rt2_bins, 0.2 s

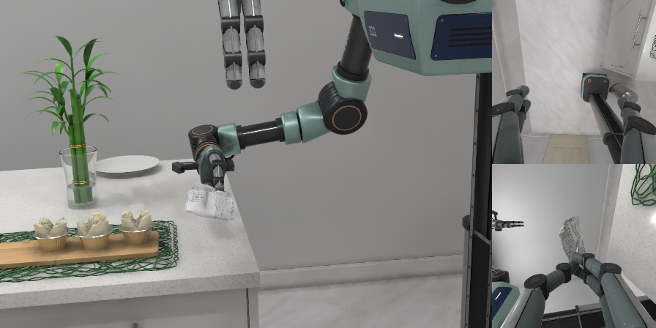R 404 -165 1037, -5 98 -17, 8 -17 -98, 0, tips 0 -1 144, 12 2 147, -12 4 147. L 411 362 1334, 0 0 -100, 0 -100 0, 126, tips 0 75 145, 12 -74 147, -12 -74 147. Camera 485 1097 1415, -10 -96 -25, -99 12 -4

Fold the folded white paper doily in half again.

0 132 133 122 152 139 121 255 128 128 128 128 128 128 128 128 128 128 128 128 128 128 128 0 128 128 128 128 128 128 128 128 128
